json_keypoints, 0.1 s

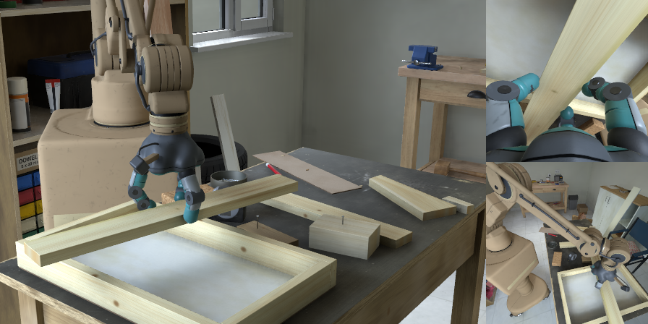R 113 -681 119, 1 0 -100, -50 86 0, 61, tips 0 -53 120, 30 17 117, -30 17 117. Camera 61 -1706 499, 16 94 -29, 99 -16 0
{"arm": {"points": [112.2, -681.2, 239.3, 133.1, -715.5, 119.3, 92.6, -645.9, 119.4], "thumb": [0.0, -53.0, 119.7], "index": [29.9, 17.3, 117.1], "middle": [-29.9, 17.3, 116.9]}}

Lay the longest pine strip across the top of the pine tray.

{"arm": {"points": [101.4, -689.5, 216.7, 117.7, -718.2, 96.8, 85.4, -661.1, 96.6], "thumb": [0.0, -31.5, 115.1], "index": [22.5, 13.3, 113.6], "middle": [-23.5, 13.3, 113.9]}}
